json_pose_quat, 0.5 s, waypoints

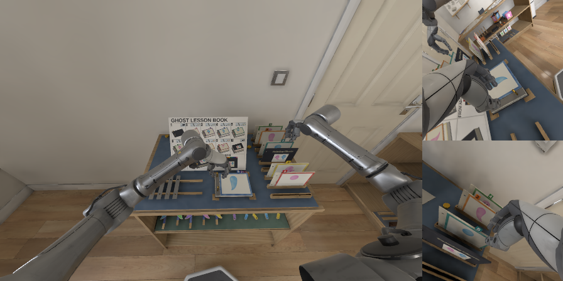R 628 -566 962, 0 0 -100, 98 -19 0, 18, tips 16 33 134, 25 68 136, 6 68 135, -11 68 132. L 518 -134 898, 0 0 -100, 18 98 0, 30, tips 15 -28 134, 26 -74 136, 7 -74 135, -11 -43 71. Base. Head -12 41. Camera 138 -20 1469, 73 -15 -67, -20 -98 0
{"right": {"position": [0.628, -0.566, 0.962], "rotation": [0.000, -0.770, -0.638, -0.001], "gripper": 0.018, "thumb": [0.016, 0.033, 0.134], "index": [0.025, 0.068, 0.136], "middle": [0.006, 0.068, 0.135], "ring": [-0.011, 0.068, 0.132]}, "left": {"position": [0.518, -0.134, 0.898], "rotation": [0.000, -0.088, -0.996, 0.001], "gripper": 0.030, "thumb": [0.015, -0.028, 0.134], "index": [0.026, -0.074, 0.136], "middle": [0.007, -0.074, 0.135], "ring": [-0.011, -0.043, 0.071]}, "base": [0.000, 0.000, 0.000], "head": [-0.205, 0.724]}

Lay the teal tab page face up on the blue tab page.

{"right": {"position": [0.628, -0.567, 0.922], "rotation": [0.001, -0.767, -0.641, 0.000], "thumb": [0.015, 0.033, 0.134], "middle": [0.006, 0.068, 0.136]}, "left": {"thumb": [0.015, -0.027, 0.134], "middle": [0.007, -0.074, 0.136], "ring": [-0.011, -0.044, 0.070]}}
